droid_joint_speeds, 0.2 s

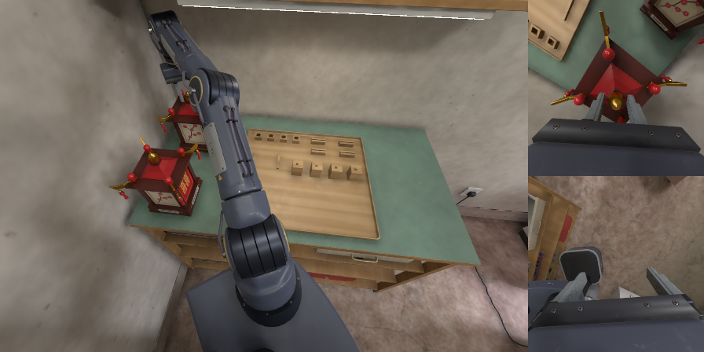R joints 28 1 1 83 -18 87 -28, 342 -463 348, 0 0 -100, 0 -100 0, 110. L joints 78 44 -38 24 30 96 173, 94 811 226, 0 0 -100, -100 7 0, 40. Torso joints 480. Base. Head 62 55. Camera 5 65 723, 27 51 -82, 88 -47 0

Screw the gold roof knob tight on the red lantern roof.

[0.00, 0.00, 0.00, 0.00, 0.00, 0.00, 0.00, 0.00, 0.00, 0.01, 0.00, -0.02, 0.00, 0.01, 0.03, 0.67, 0.000, 0.000, 0.000, 0.00, 0.00, 0.00]
